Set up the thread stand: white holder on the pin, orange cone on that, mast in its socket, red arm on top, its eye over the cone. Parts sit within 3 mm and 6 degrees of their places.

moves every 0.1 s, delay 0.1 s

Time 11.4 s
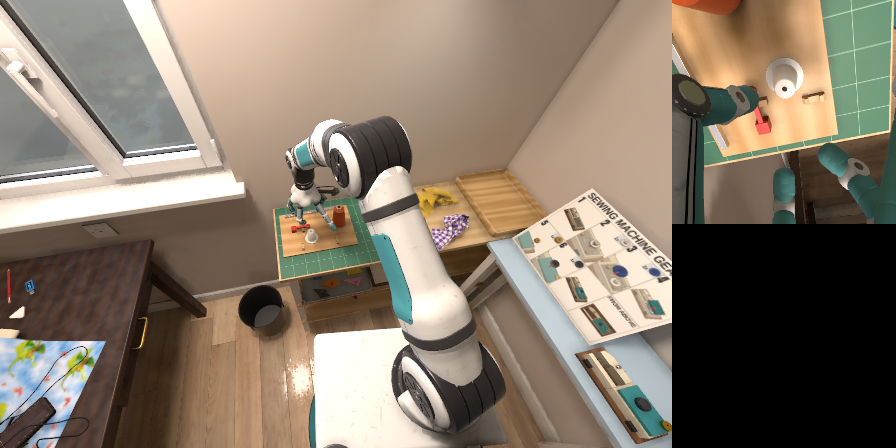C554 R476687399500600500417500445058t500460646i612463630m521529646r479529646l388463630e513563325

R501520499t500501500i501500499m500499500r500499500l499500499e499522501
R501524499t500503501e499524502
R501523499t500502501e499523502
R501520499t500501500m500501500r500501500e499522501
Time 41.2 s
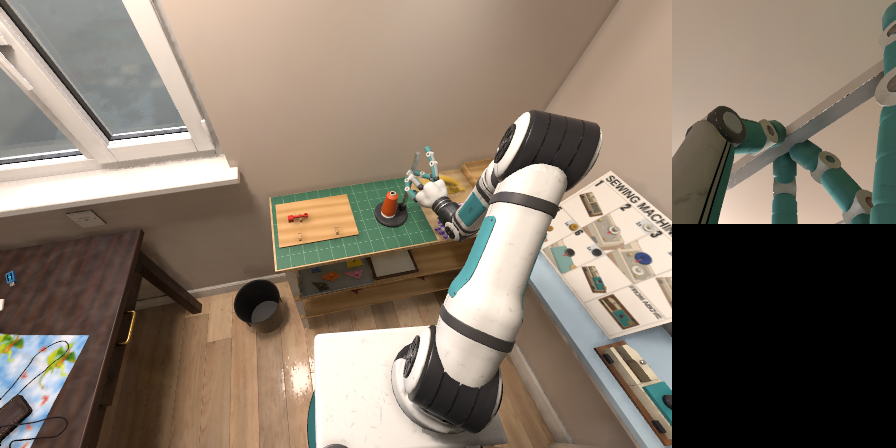C554 R567657418463504593407496463008t500489643i596469642m507510644r493511645l411471645e573560323

R500504499
R500504499
R500504499
R501504499
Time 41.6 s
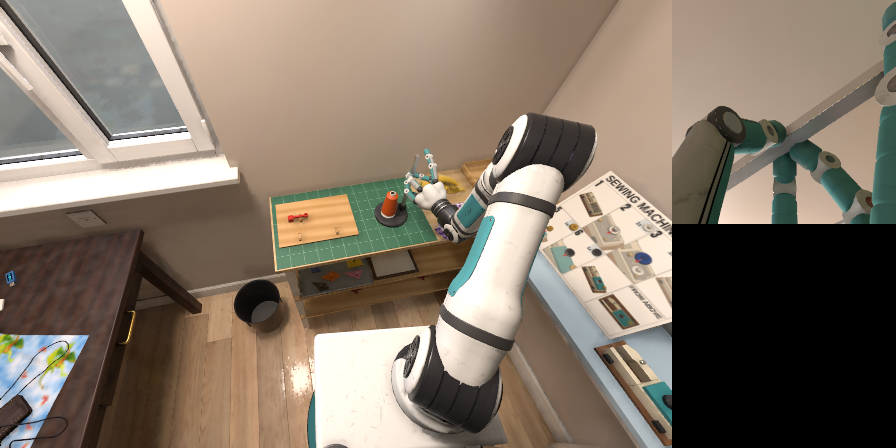C554 R567660418463504593407496463008t500489643i596469642m507510644r493511645l411471645e574562325

R501504499
R501504498500500501500t501522483m495476483r500490495
R500503498
R500503499t501521484r500490496
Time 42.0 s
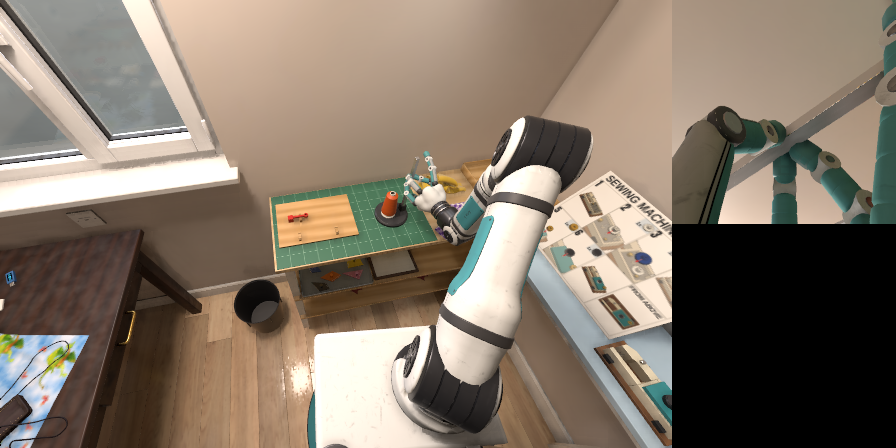C554 R567662417463504593407496463008t500489643i596469642m507510644r493511645l411471645e575564326

R500504499
R501504498t501522483
R501504498
R500504499
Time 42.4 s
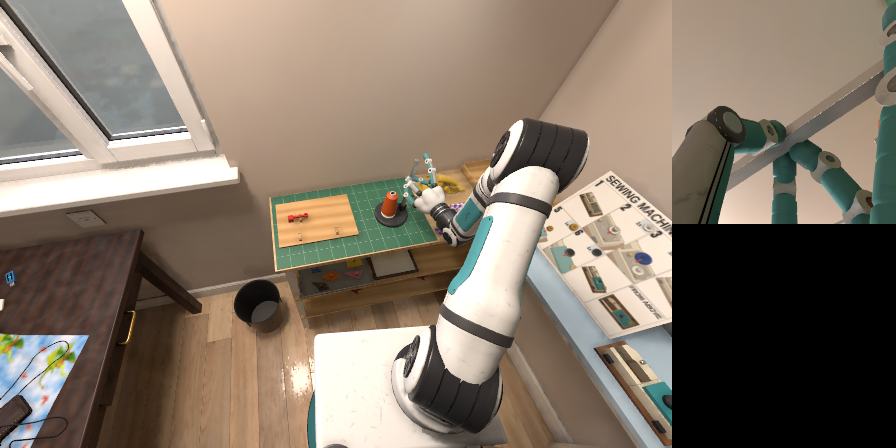C554 R568664417463504593407496463009t500488643i596469642m507510644r493511645l411471645e575566327

hold
hold
R500499499500500500500
hold
hold
hold
R500499499
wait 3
Rt501521484m494477483r501492496
R500500499500499500500t500511493m496490493r500496498
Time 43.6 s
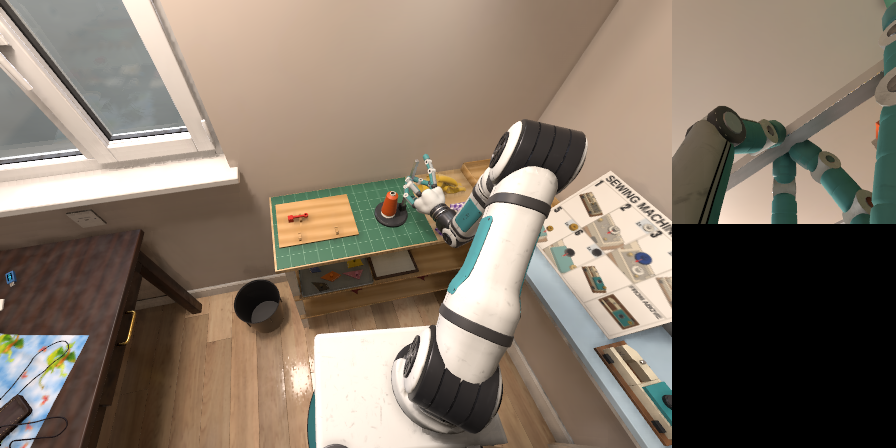C554 R568664417463504593407496463009t500489643i596469642m507510644r492511645l411471645e576566327

R500501499t500499500m500499500r500499500
Rm501500500r499500500
Rm501500500r499500500
Rt500500499r500501499
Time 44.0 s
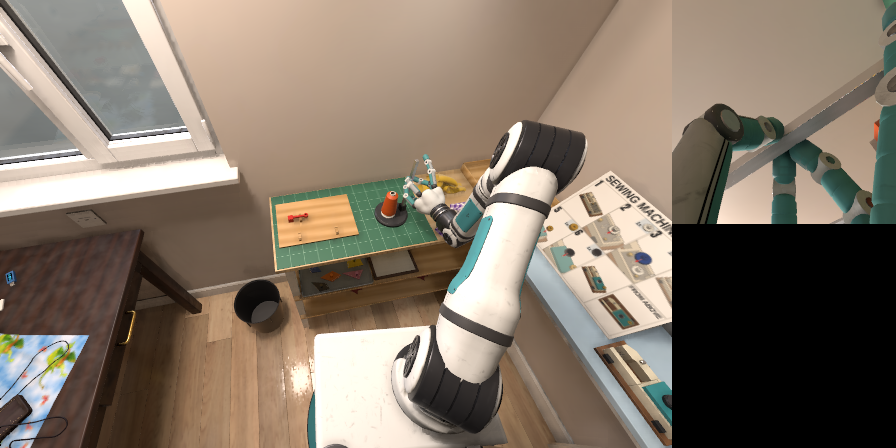C554 R568665417462504592408496462012t500486644i596469642m507511644r491512646l411471645e576567328

Rt500499499m502501499r499501499
Rt500498500i501500499m503502500r499502500l498500499
R503499492t500497500m503503500r498503500
R507498483499501500500t500493501i507498495m505506501r495506501l490497495
R502497478496499498500t500490502i511496492m506508502r494508501l486495491
R489497478493495494500t500491502i512496491m506507502l486495491
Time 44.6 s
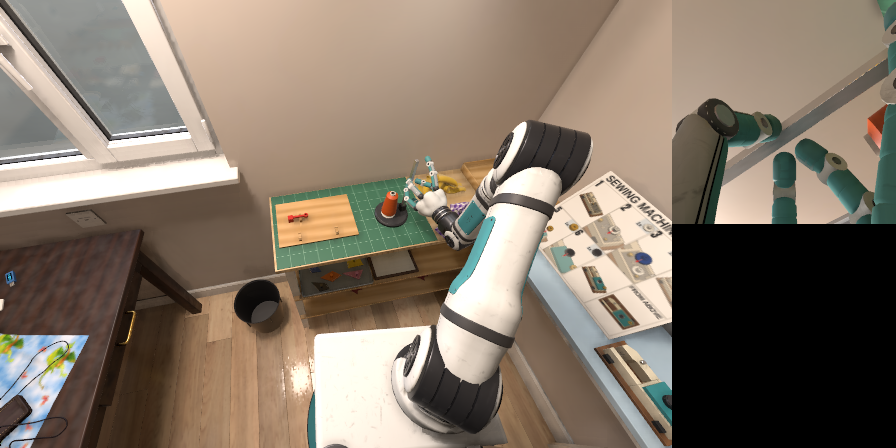C554 R569665414463505593407495463021t500482644i598468641m510515644r489516645l407470644e577566326

R471499479490488489500i510497492m504505502r497504501l488496491
R454500481488481484500t500497501l491497492
R444501482489477479500i504499497l494498494
R439504482491473475500i502499498r499501500
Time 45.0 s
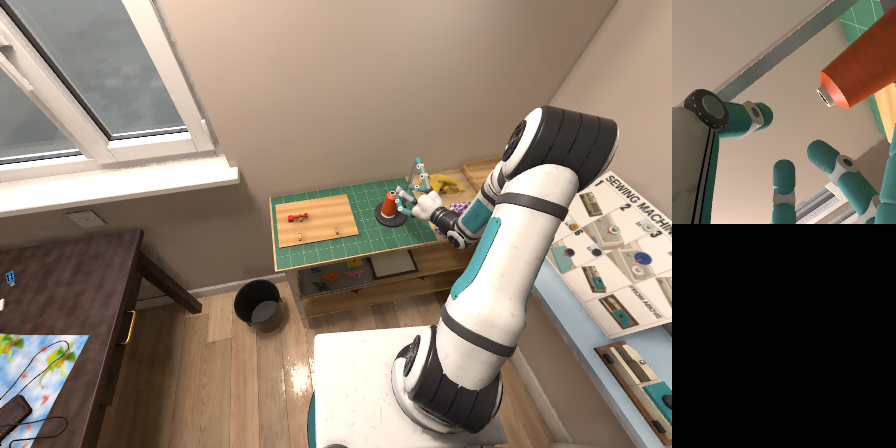C554 R557665405450524583415503448038t500473646i610464631m516522646r484522646l392465633e572555319

R440505483495470473500l497499498
R442506486498467471500i501499499
R446506492502466470500
R451506499506465470500
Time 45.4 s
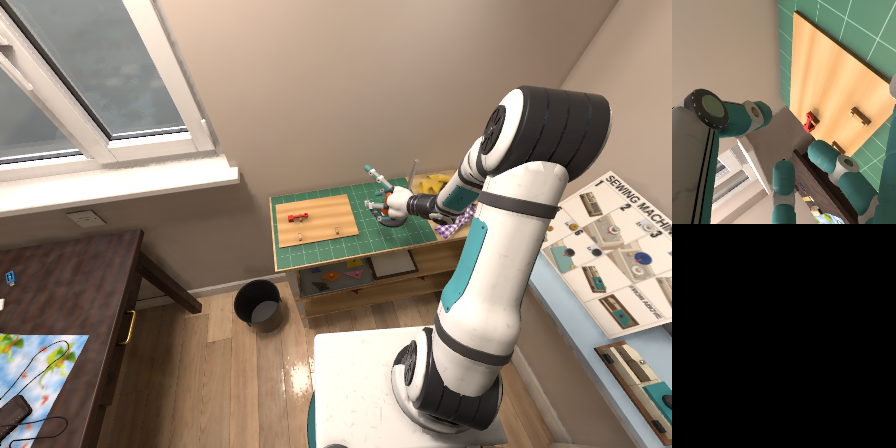C554 R530669397436554554451526416040t500472647i611464631m516522646r484522646l387463628e557547314

R453505505509464472500i501500499
R453505510511464474500
R452505514512464476500
R450505517513462478500
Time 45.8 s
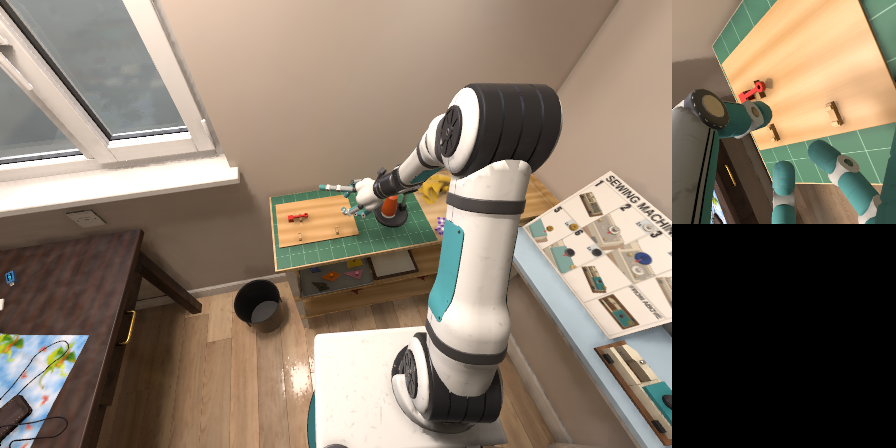C554 R511672398441575531508543410040t500472647i613463629m516522646r483523647l387463629e544546315

R448507517513461480500
R445510516512460482500
R444514513510460482500
R445518509508460481500
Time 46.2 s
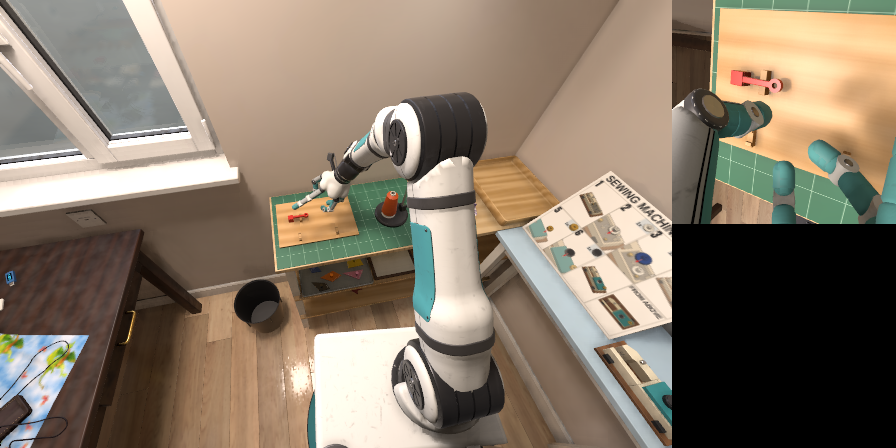C554 R486676407457589514574544449040t500472647i613463629m516522646r483523646l387463629e530554323

R449522505505462479500
R454525501503465477500
R466524497501474479500
R480520494500484483500
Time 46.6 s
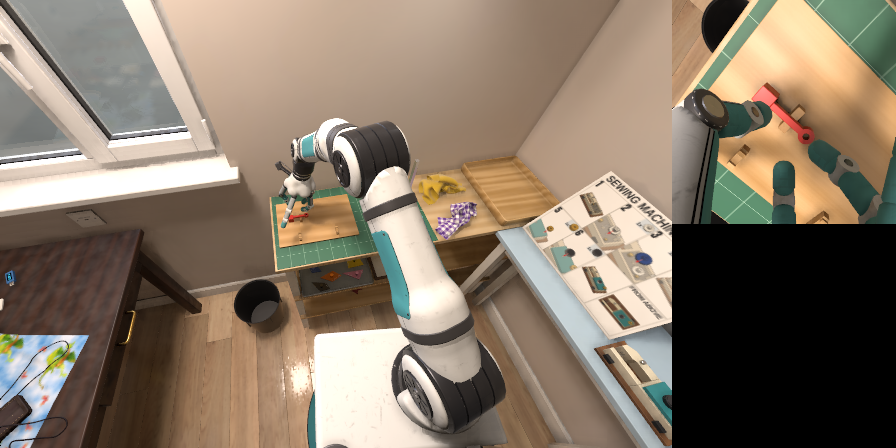C554 R463687409483599502598517505040t500472647i613463629m516522646r483523646l387463629e512570330

R491512494500492489500
hold
hold
hold
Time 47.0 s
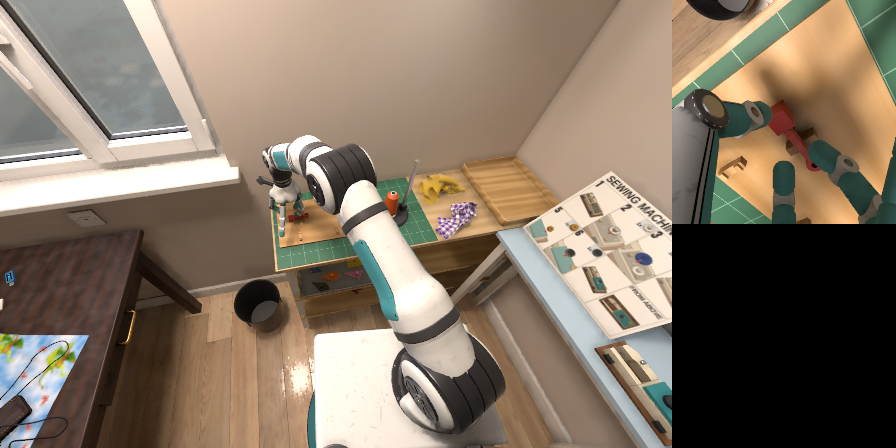C554 R458693408501600500598499520040t500472647i613463629m516522646r483523646l387463629e504580331

hold
hold
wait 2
R502499498
hold
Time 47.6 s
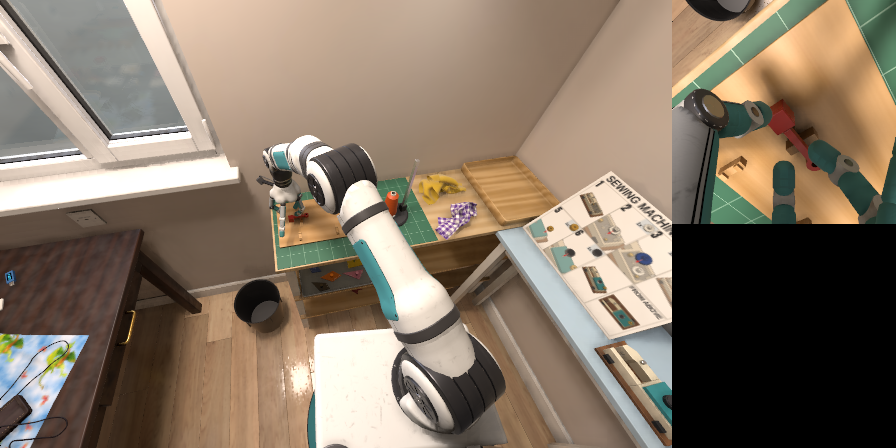C554 R458693408501600500598499520040t500472647i613463629m516522646r483523646l387463629e503580331

R501499499
hold
R501500499
R500505497
R500511496
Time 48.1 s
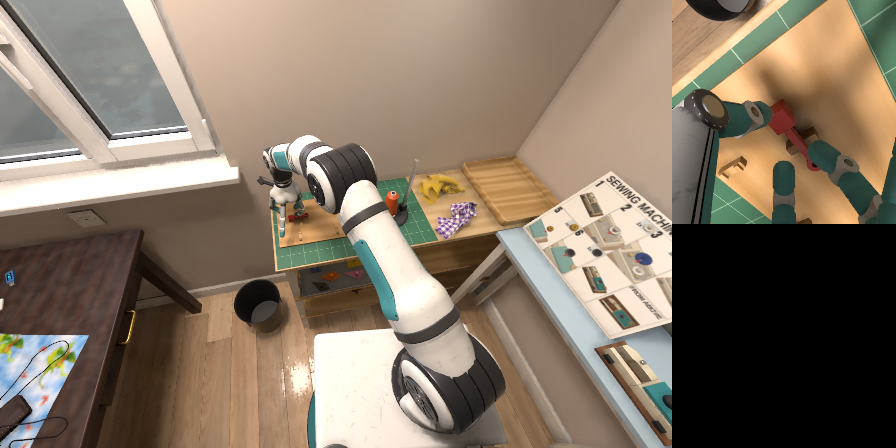C554 R458693407500600500598499520040t500472647i613463629m516522646r483523646l387463629e504579331

R500515497
R501516499
R501513500501500501500
R501508499
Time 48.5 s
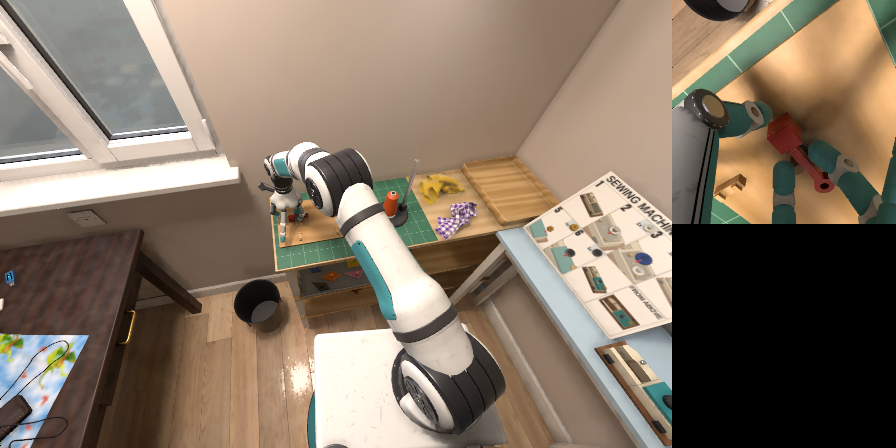C554 R458701407500600500598499520040t500472647i613463629m516522646r483523646l387463629e502583332

R501502499
R501500499
hold
hold
R501499499500501500500t500502500m499499500r501499500
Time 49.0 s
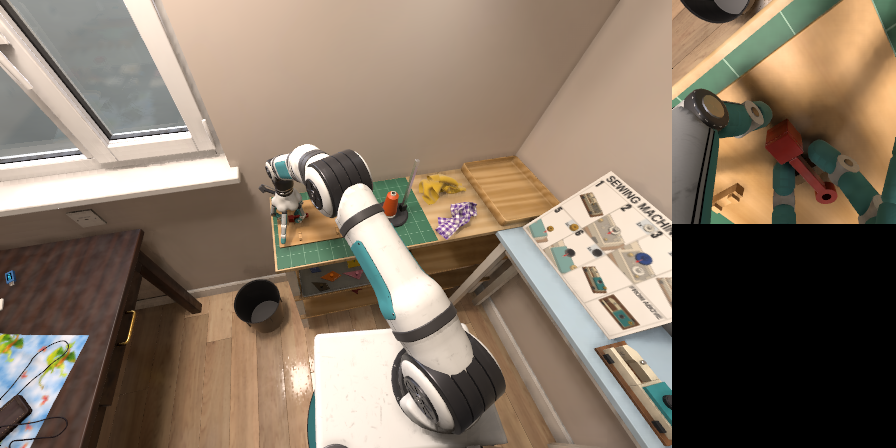C554 R458702407500600501598500520040t500472647i613463629m516522646r483523646l387463629e502584332

Rt500506500m497496500r503496500
Rt500509500m495493500r505493500
Rt500510500m494491500r506491500
Rt500505500m497496500r503496500
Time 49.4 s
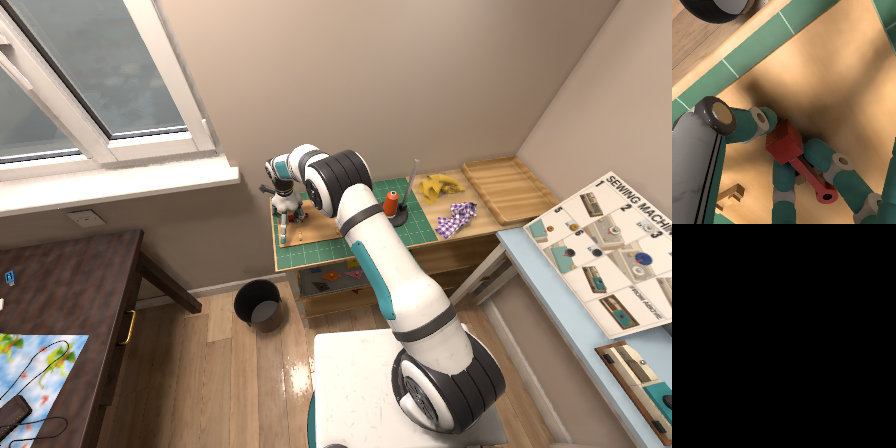C554 R458702407500600501598500519028t500479647i613463629m513518647r487518647l387463629e502584333

Rt500504500m497496500r503496500
Rt500505497i499500501m497496497r503496497
Rt500513493i496501504m493491494r507491494l503501503
Rt500517489i494502505m490487491r510487491l507502506
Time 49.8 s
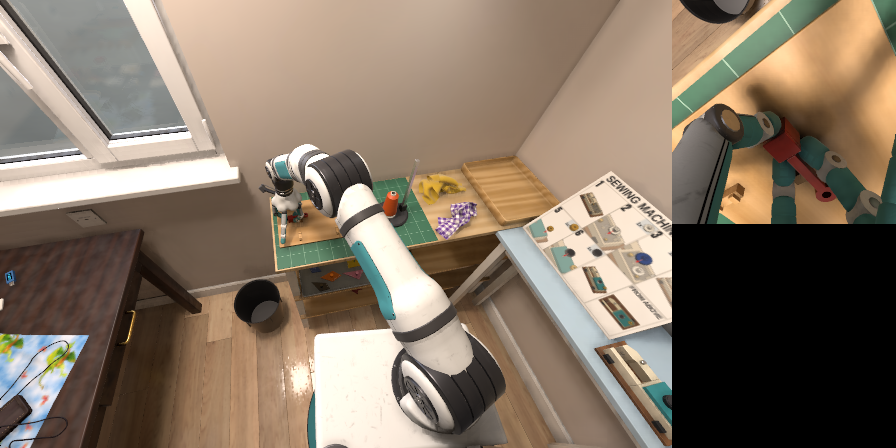C554 R458702407500600501598500519020t500482647i613463629m511514647r489515647l387463629e502584333

Rt500516490i493502506m492489492r508489492l507502506
R502496499500499500500i494502505m492488492r508488492l506502505
R503485500500496500500t500516491i494502505r508487492l506502505
R506473501500492500500t500517490i494502505m491486491r509487491l506502505
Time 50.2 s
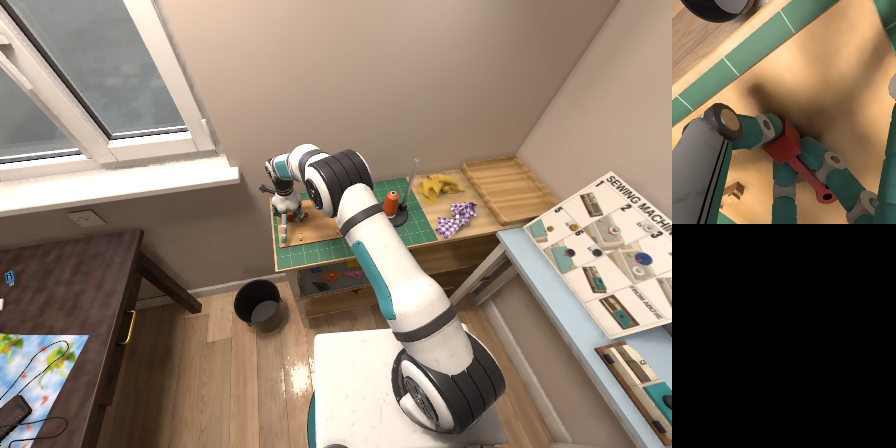C554 R458701407500600501598500520019t500484646i605466636m510514646r490515646l395466636e502584332

R517464503500480500500t500518489i495502504r509486491l506502504
R529461505500468500500i497501502l503501502
R536461506500462500500l501501501
R539464505500461500500l503501502
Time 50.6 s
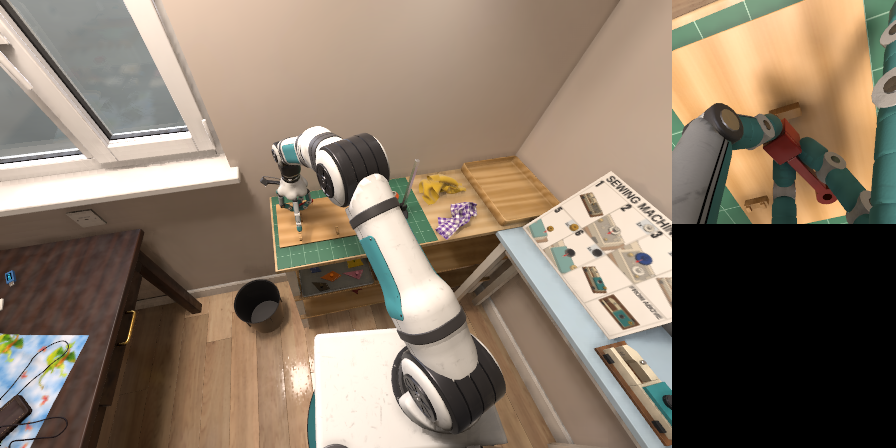C554 R467686409500600501584500554018t500484646i599468641m510514646r490515646l401468640e508574330

R541466506499461500500l502501501
R542466507499460500500t500517489l501500500
R543467506500460499500l501500500
R544467505500461499500l503501502
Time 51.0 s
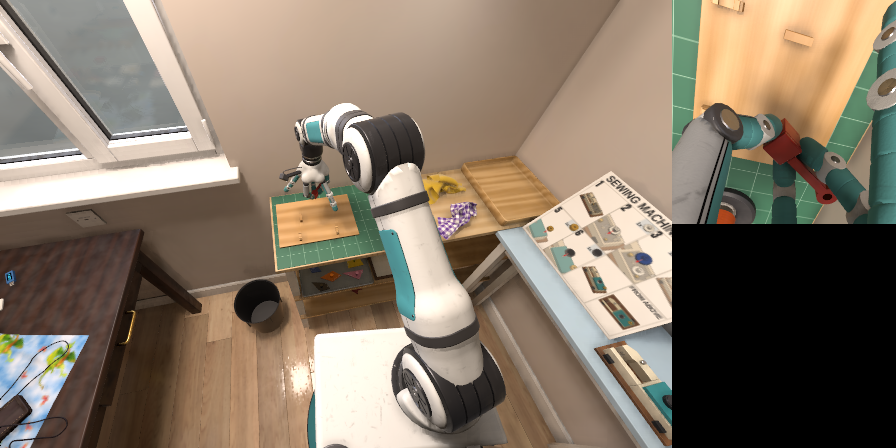C554 R485671412499600500538500592018t500484646i597469642m510514646r490515646l403468641e518563327

R545467505500462500500t500518489l505502503
R546467506500462500500
R547469505500461499500m491485490r509485491l502500501
R547470504500461499500
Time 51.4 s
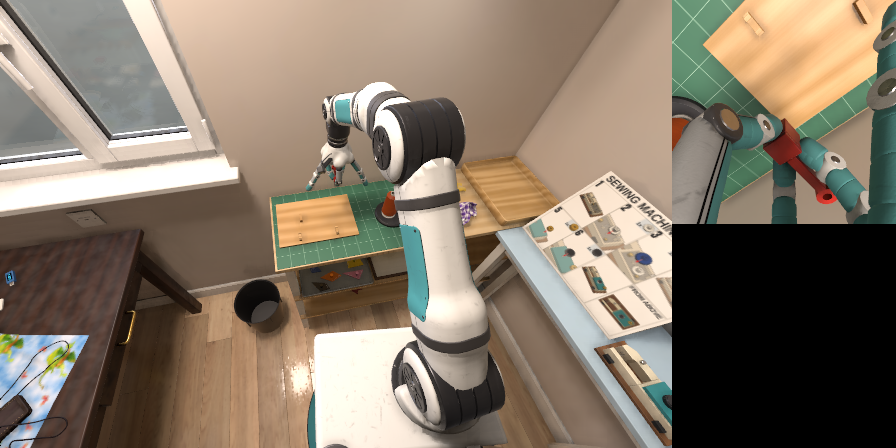C554 R504657414499600500480500598018t500484646i597469642m510514646r490515646l407470644e528555323

R547471504500462499500l501500500
R548472504500462499500
R548474503500462500500
R549475503500462500500l502501501
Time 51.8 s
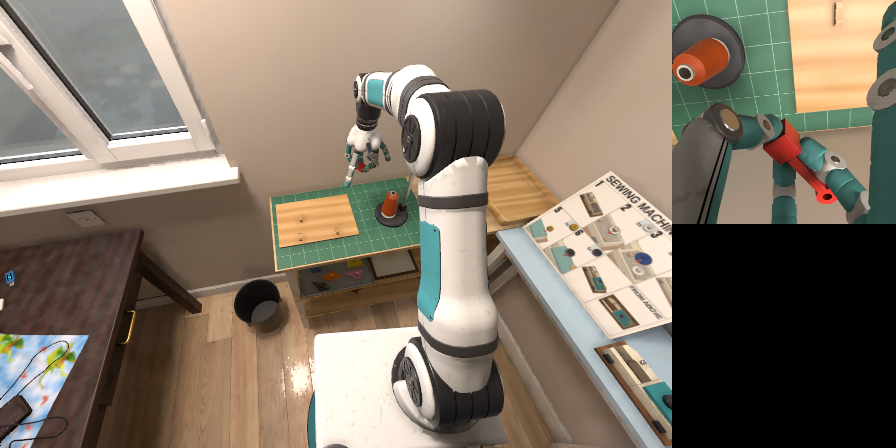C554 R525645416499600500429500570018t500484646i597469642m510514646r490514646l408470644e536551320

R550477503500462499500
R550479503500462499500
R550483503500463499500
R549486503500463500500
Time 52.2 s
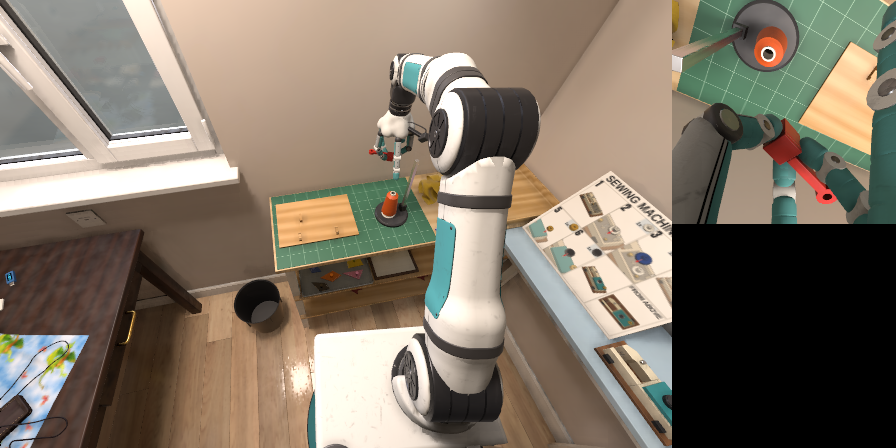C554 R544636417500600499404500527018t500484646i597469642m510514646r490514646l410471645e544549318

R546493502500466500500
R540500501500471499500
R526506500500480499500
R512510499500489500500
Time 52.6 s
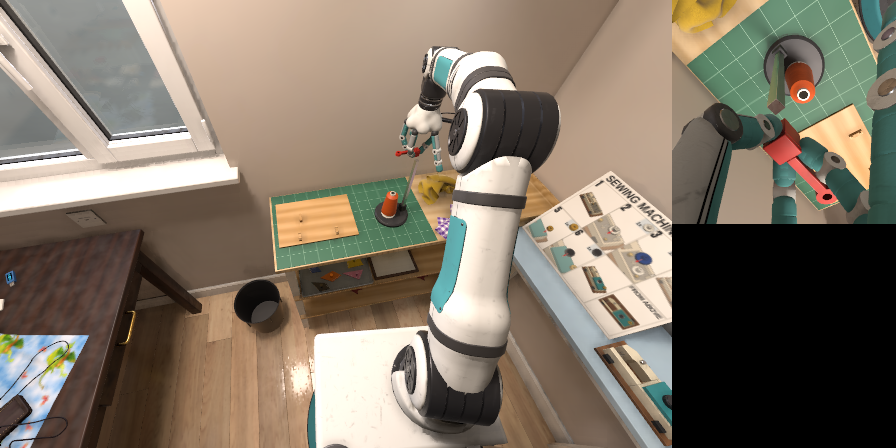C554 R565634419500600499404500473018t500484646i597469642m510514646r490514646l410471645e551550320

R504508499
Rm492485491r508485491l501500500
hold
hold
R501500499
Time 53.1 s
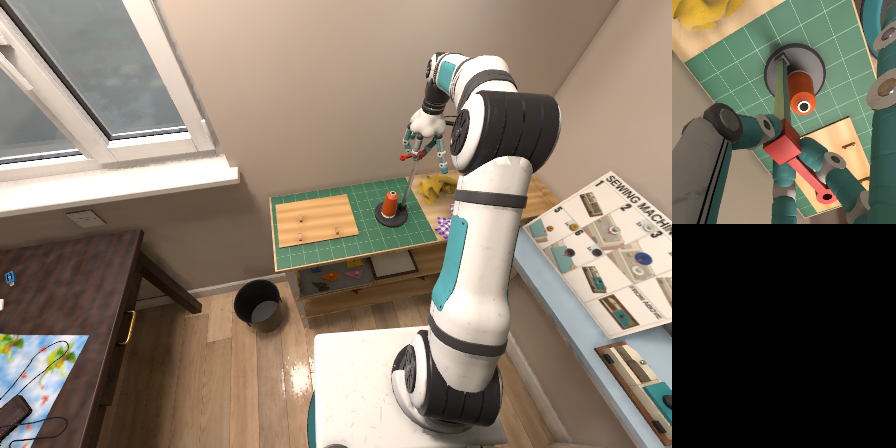C554 R567637419500600499406500467018t500484646i597469642m510514646r490514646l411471645e553551320

R501503499501502499500
R501504499
R501504499501501500500
R501505499
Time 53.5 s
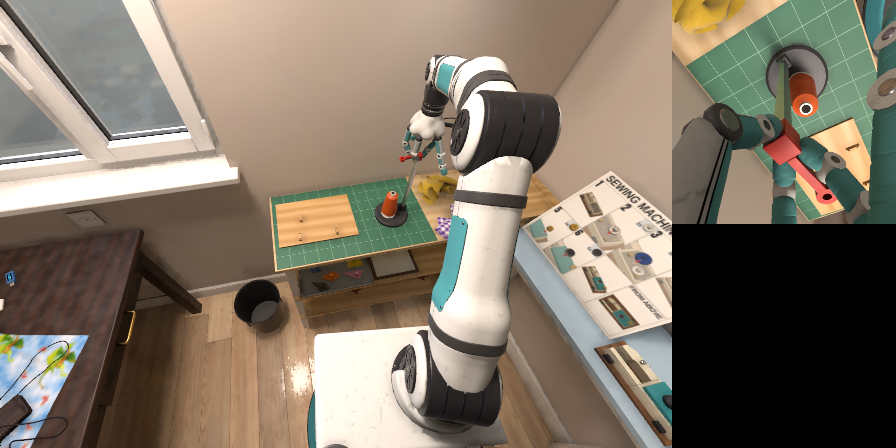C554 R567638419501600500405501469018t500484646i597468642m510514646r490514646l411471645e552551320

R501504499
R500504499
R500505498
R500505498
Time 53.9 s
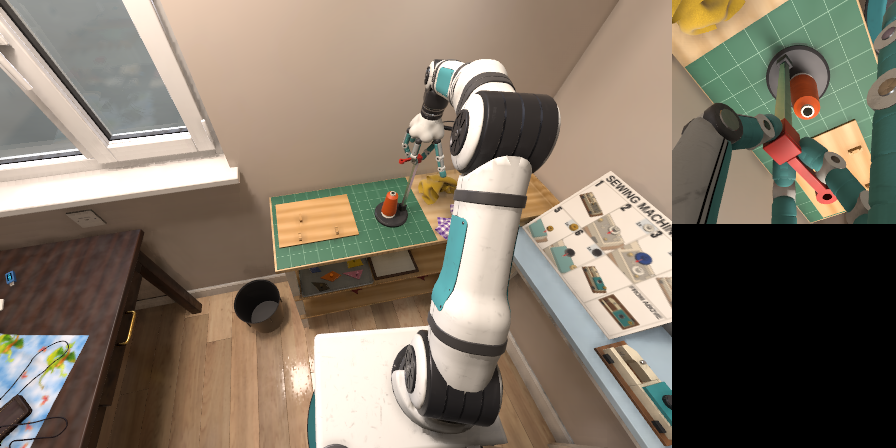C554 R567641419501600500405501469018t500484646i597468642m510514646r490514646l411471645e553551321

R501504499
R501504499
R501504499
R500503499
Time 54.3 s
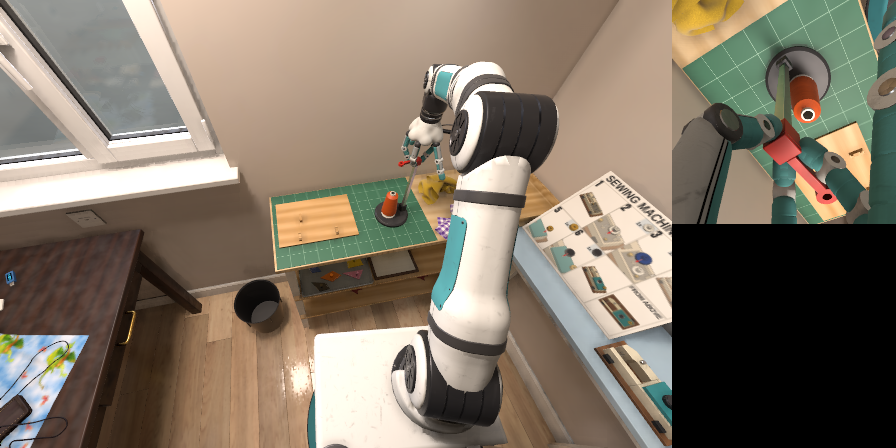C554 R567643419501600500405501469018t500484646i597468642m510514646r490514646l411471645e553552321

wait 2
Rt500517490m493485491r507485491
hold
Rt500509496i501500499m496492496r504492496
R501500499500499500500t500501500i501500500m499500500r501500500
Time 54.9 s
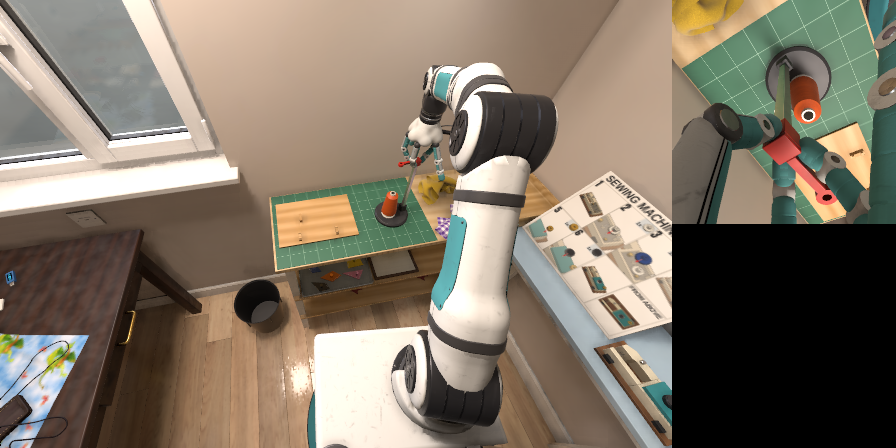C554 R567643419501600501405501469018t500484646i597468642m510514646r490514646l411471645e553552321

Rt500500499m500501500r500501500
Rt500500499m500501500r500501500
Rt500500499m501500499r500501499
Rt500499500m501501500r499501500l498500499
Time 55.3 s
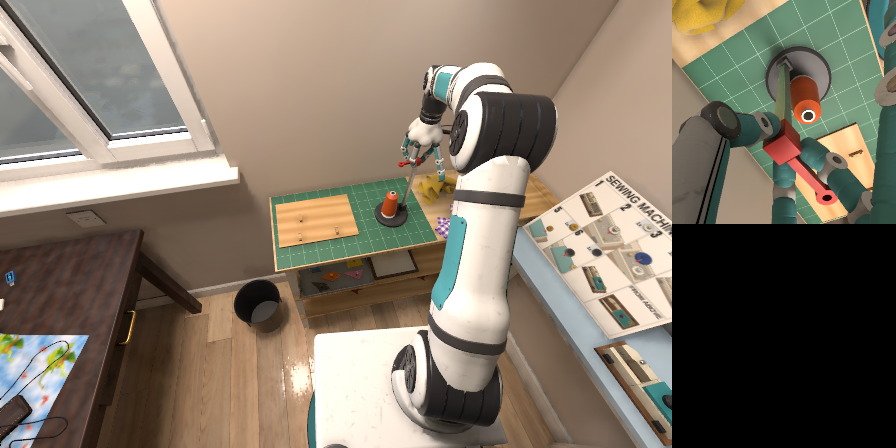C554 R567643419501600500405501468022t500482646i597469642m511515647r489516647l411471645e553552321

Rt500495500i501499499m503504500r497504500l497499499
R500496498t500497500i504498497m502503500r498502500l494498497
R500486498500501500500t500495500i507498495m503504500r497504500l490497494
R501476495t500493500i510497492m504506500r496505500l487496492
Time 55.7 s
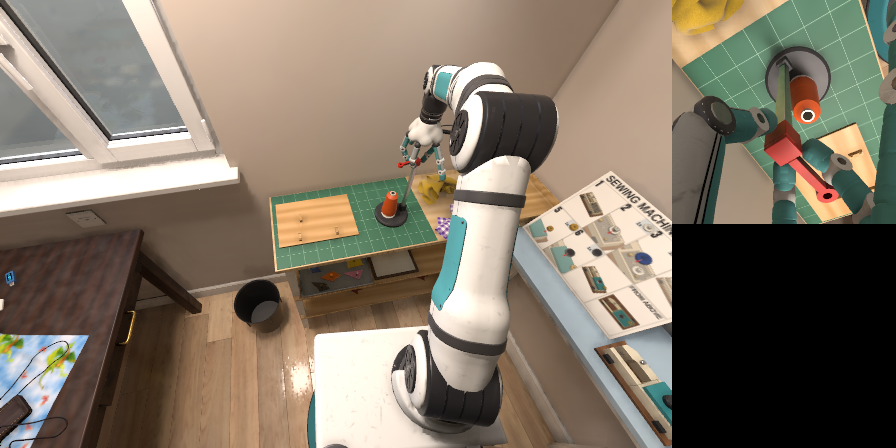C554 R567643419501600500405501468028t500478646i599468641m513518646r487518646l408470644e553552321

R506470486t500490500i510497492m506508500r494508500l486495490
R512471474t500489500i508497493m507509500r493509500l488496491
R517477461t500489500m507509500r493509500
R519484453t500489500i503499497m507509500r493509500l495499496
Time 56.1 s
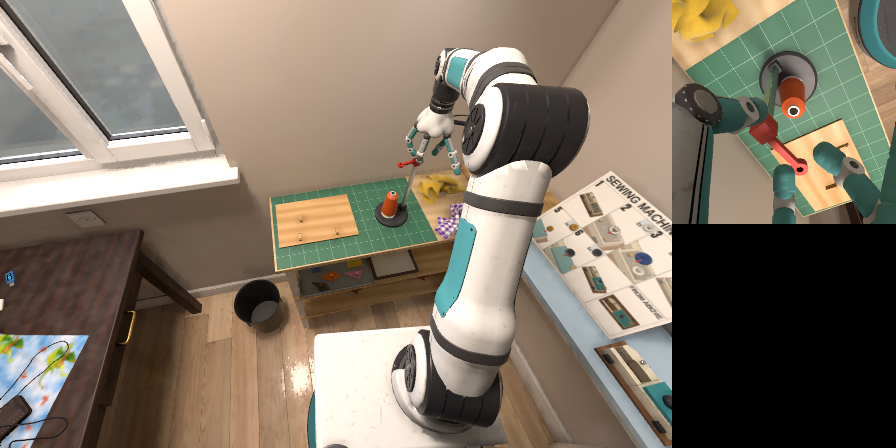C554 R571631410501600501405501469051t500466646i610464631m519527646r480527646l391464632e553546314

R519489453
R517493459
R513495470
R509496481498500500500
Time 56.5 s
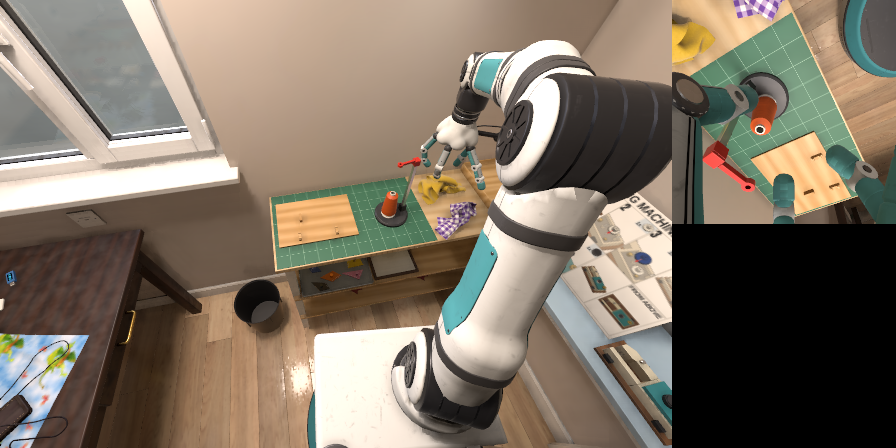C554 R578627392501600501405501469069t500457646i612463629m525534646r475534646l387464629e553537298

R504497491
hold
hold
hold
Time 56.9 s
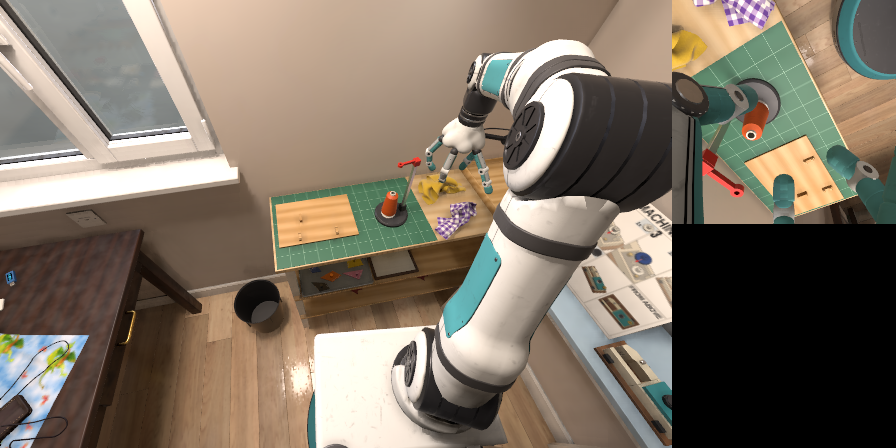C554 R580626389501600499405500469070t500457646i612463629m525534646r475535646l387464629e553535294

hold
hold
hold
hold
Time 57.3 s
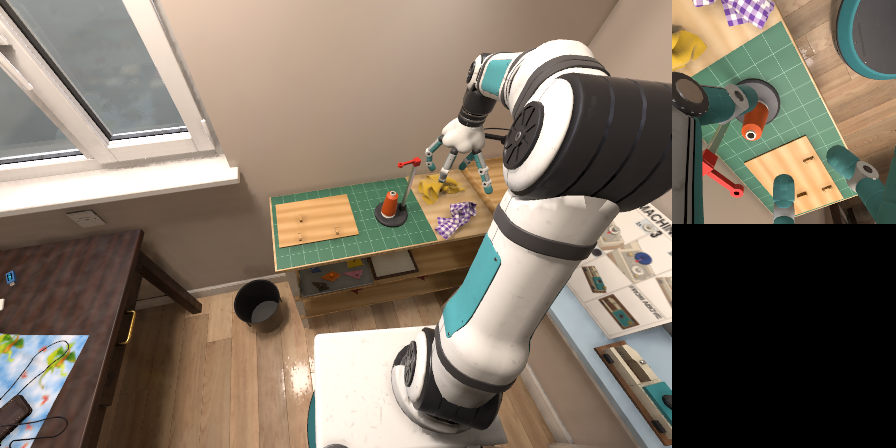C554 R580626389501600499405500469070t500457646i612463629m525534646r475535646l387464629e553535294

hold
hold
hold
hold
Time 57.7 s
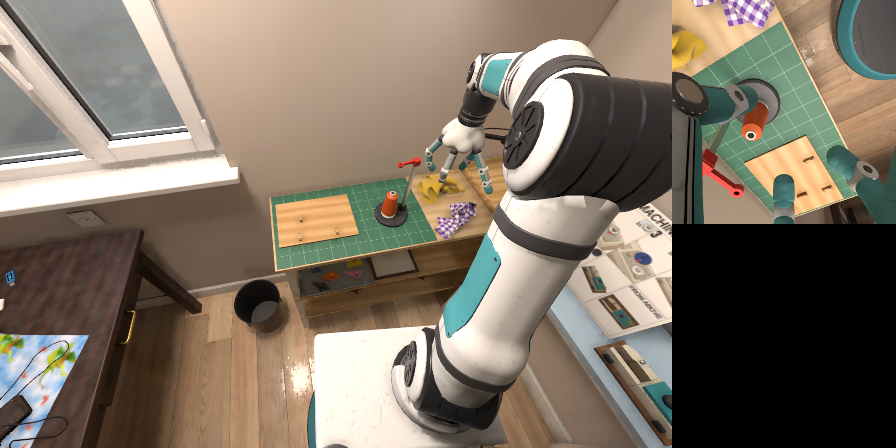C554 R580626389501600499405500469070t500457646i612463629m525534646r475535646l387464629e553535294

done
